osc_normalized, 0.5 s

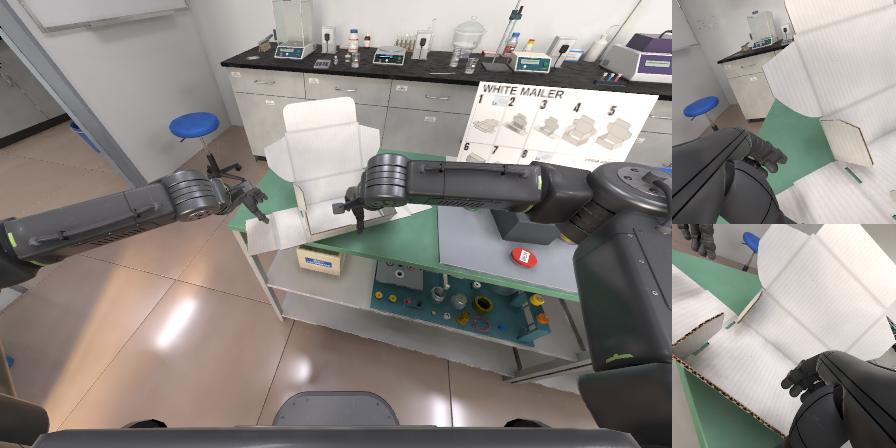R 501 -45 879, -1 -1 -100, 97 24 -1, 66, tips 12 0 105, 17 78 105, 3 79 106, -11 79 102, -23 79 90. L 537 181 877, 15 -42 -90, -96 -27 -4, 66, tips 13 -2 105, 17 -81 107, 3 -79 105, -10 -79 102, -23 -80 90. Base. Head 0 48. Camera 132 1 1271, 67 0 -75, 0 -100 0

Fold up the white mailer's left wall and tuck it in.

[0.000, 0.000, 0.000, 0.000, 0.000, 0.000, -0.63, 0.000, 0.000, 0.000, 0.000, 0.000, 0.000, 0.000, 0.000, 0.000, 0.000, 0.000, 0.000, 0.000, 0.000, 0.000, 0.000, -0.022, -0.010, 0.210, -0.037, -0.456, -0.20, -0.002, -0.003, -0.004, 0.000, 0.023, 0.000, 0.000, 0.026, 0.002, 0.000, 0.009, 0.000, 0.000, 0.015, 0.007, 0.000, 0.000, 0.000, 0.000, 0.000]
